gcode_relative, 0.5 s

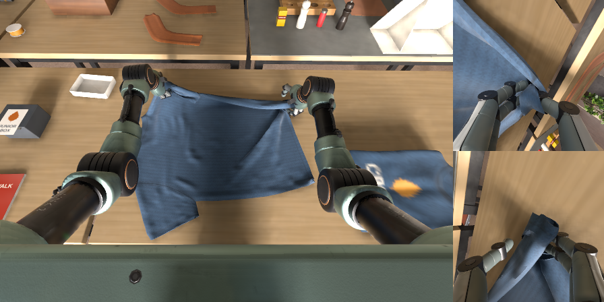R 721 -249 820, 55 9 -83, -71 -47 -52, 49, tips 0 -34 146, 12 32 147, -12 32 147. L 769 244 855, 64 -6 -77, 75 27 60, 0, tips 0 5 142, 12 -8 145, -12 -7 145. Base. Head 0 60. Camera 122 0 1470, 49 0 -87, 0 -100 0

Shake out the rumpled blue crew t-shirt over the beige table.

T1 G91 G1 X0.2 Y-12.8 Z7.7 A0.0 B0.6 C0.0 S51.0
